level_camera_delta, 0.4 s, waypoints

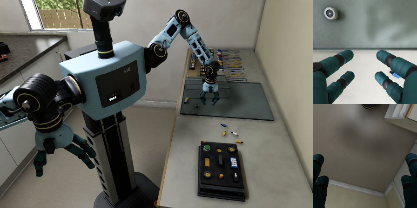R -266 461 397, 0 100 0, 99 0 15, 112, tips 19 -66 131, 19 66 131, -19 66 131, -19 -66 131. L 275 774 1099, 1 100 0, 98 -1 -19, 31, tips 19 24 131, 19 -24 131, -19 -24 131, -19 23 131. Base. Camera 881, -3 58 82, 100 5 0

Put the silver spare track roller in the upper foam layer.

R500500500500500500500t500500500i500500500m500500500r500500500 L448521564500501500501t500499500i500500500m500500500r500500500 B500500500
